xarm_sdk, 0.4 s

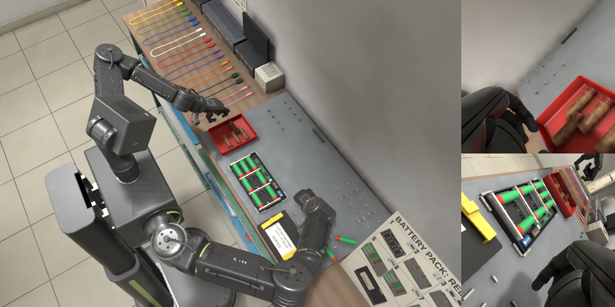R 515 -192 74, 26 0 -97, -7 100 -2, 13, tips 13 21 104, 13 57 105, 5 37 62, -8 34 55, -18 33 50. L 430 271 101, 10 -1 -99, -99 10 -10, 13, tips 14 -21 90, 14 -57 92, 5 -36 62, -9 -34 55, -18 -32 50. Base. Camera 103 -617 1370, 19 49 -85, 88 -47 -7
right.set_servo_cartesian([515.0, -192.5, 73.7, -178.7, 15.1, -175.5])
right.set_gripper_position(135)
right.move_thumb(12.9, 21.2, 104.0)
right.move_index(13.1, 56.5, 104.8)
right.move_middle(5.0, 36.7, 61.8)
right.move_ring(-7.9, 33.6, 54.9)
right.move_little(-17.8, 33.1, 49.6)
left.set_servo_cartesian([429.7, 270.7, 101.1, -174.0, -0.1, -95.5])
left.set_gripper_position(134)
left.move_thumb(14.1, -21.4, 90.1)
left.move_index(14.3, -57.2, 91.5)
left.move_middle(5.3, -36.2, 62.1)
left.move_ring(-8.6, -34.1, 55.3)
left.move_little(-18.2, -32.3, 50.3)
base.move(0.0, 0.0, 0.0)

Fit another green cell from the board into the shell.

right.set_servo_cartesian([571.3, -319.2, 73.3, -179.9, 16.6, -217.0])
right.set_gripper_position(150)
right.move_thumb(12.7, 20.2, 104.9)
right.move_index(13.0, 58.0, 105.6)
right.move_middle(5.4, 36.8, 62.5)
right.move_ring(-7.7, 33.6, 55.2)
right.move_little(-18.0, 32.8, 50.5)
left.set_servo_cartesian([429.8, 270.8, 101.3, -174.0, -0.2, -95.5])
left.set_gripper_position(131)
left.move_thumb(14.2, -21.6, 90.2)
left.move_index(14.4, -57.0, 91.5)
left.move_middle(5.3, -36.2, 61.8)
left.move_little(-17.9, -32.3, 50.5)
base.move(0.0, -0.1, 0.0)
